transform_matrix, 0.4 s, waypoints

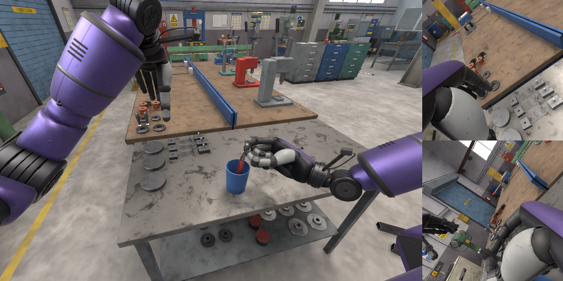R 627 -282 195, 20 98 5, 98 -19 -5, 3, tips 29 61 196, 31 101 198, 11 79 109, -18 75 98, -39 73 89. L 827 -12 329, 0 0 -100, -100 0 0, 168, tips 26 19 216, 37 -182 218, 7 -183 219, -22 -184 213, -49 -181 180. Camera 145 -22 601, 80 -21 -56, -25 -97 0
right matrix: 0.037 0.980 0.195 0.627 -0.055 -0.193 0.980 -0.282 0.998 -0.047 0.047 0.195; gripper: 0.003; thumb: 0.029 0.061 0.196; index: 0.031 0.101 0.198; middle: 0.011 0.079 0.109; ring: -0.018 0.075 0.098; little: -0.039 0.073 0.089
left matrix: 0.002 -1.000 0.003 0.827 -1.000 -0.002 -0.003 -0.012 0.003 -0.003 -1.000 0.329; gripper: 0.168; thumb: 0.026 0.019 0.216; index: 0.037 -0.182 0.218; middle: 0.007 -0.183 0.219; ring: -0.022 -0.184 0.213; little: -0.049 -0.181 0.180

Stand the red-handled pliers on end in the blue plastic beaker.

right matrix: 0.050 0.978 0.202 0.626 -0.044 -0.200 0.979 -0.283 0.998 -0.058 0.033 0.149; gripper: 0.000; thumb: 0.032 0.081 0.187; index: 0.034 0.083 0.189; ring: -0.019 0.075 0.098; little: -0.037 0.073 0.089
left matrix: 0.001 -1.000 -0.001 0.827 -1.000 -0.001 0.000 -0.012 0.000 0.001 -1.000 0.329; thumb: 0.026 0.018 0.216
